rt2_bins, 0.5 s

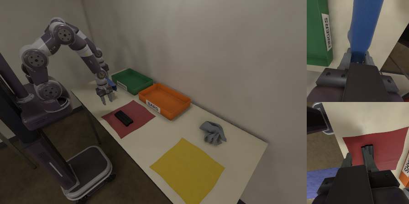R 337 -198 132, 0 0 -100, 100 0 0, 40. L 463 57 161, 0 -1 -100, -100 0 0, 39. Base. Camera 31 -1020 760, 53 58 -62, 73 -69 -3

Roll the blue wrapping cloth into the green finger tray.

0 128 128 128 128 128 128 146 138 175 138 128 128 128 165 128 128 128
